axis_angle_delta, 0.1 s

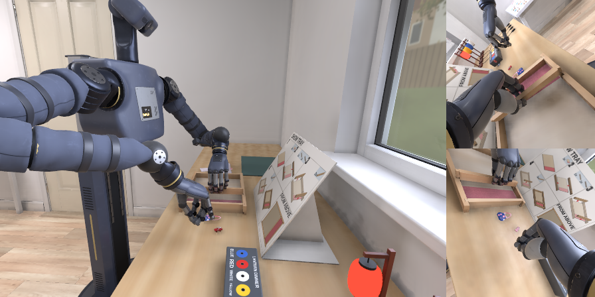R 363 -209 73, 0 0 -100, 67 74 0, 0, tips 12 49 121, 21 49 125, 3 50 125, -12 51 122, -28 87 110. L 357 40 52, 3 -5 -100, -14 99 -5, 5, tips 13 -37 124, 23 -58 125, 4 -56 125, -12 -55 121, -28 -52 109. Base. Camera 573 -732 408, -22 95 -24, 97 24 2

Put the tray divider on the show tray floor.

right position: 0.0 0.0 0.0; gripper: 0.0; thumb: 0.7 2.6 -1.6; index: -0.2 -1.8 -0.8; middle: 0.2 -0.9 -0.5; ring: 0.0 0.1 0.0; little: 0.0 0.1 0.0
left position: 0.1 0.0 -0.1; rotation: 0.20 -0.14 0.97 1.7; gripper: 0.0; thumb: 0.6 -3.4 -1.6; index: -0.3 2.0 -0.8; middle: 0.0 0.9 -0.4; ring: 0.1 0.6 -0.3; little: 0.0 -0.1 0.0
base: 0.0 0.0 0.0
